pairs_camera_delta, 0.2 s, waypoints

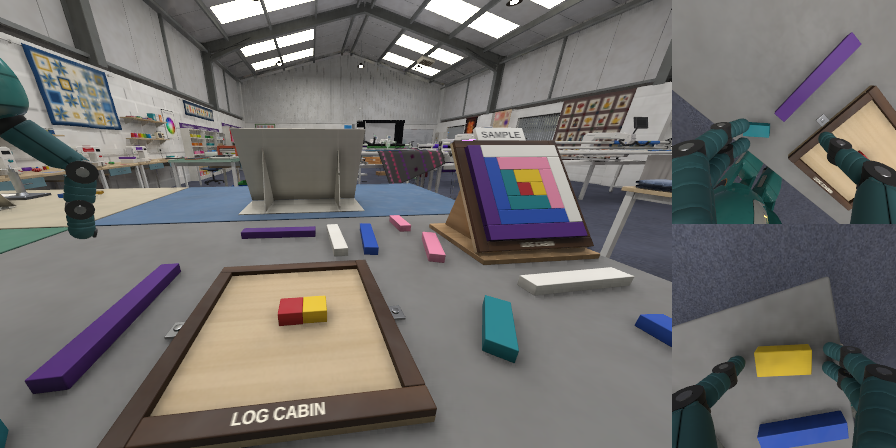R 508 129 225, 0 94 33, -13 33 -94, 85, tips 0 -52 146, 12 51 147, -12 51 147. L -272 11 178, -1 94 34, 66 -25 71, 75, tips 0 47 145, 12 -45 146, -12 -45 146. Base. Camera 215, 0 -94 -33

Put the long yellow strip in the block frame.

R: position x=+0 y=+2 z=+1 grip=+1 thumb thumb_x=+0 thumb_y=+0 thumb_z=+0 index index_x=+0 index_y=+0 index_z=+0 middle middle_x=+0 middle_y=+0 middle_z=+0 | L: grip=+1 thumb thumb_x=+0 thumb_y=+0 thumb_z=+0 index index_x=+0 index_y=+0 index_z=+0 middle middle_x=+0 middle_y=+0 middle_z=+0
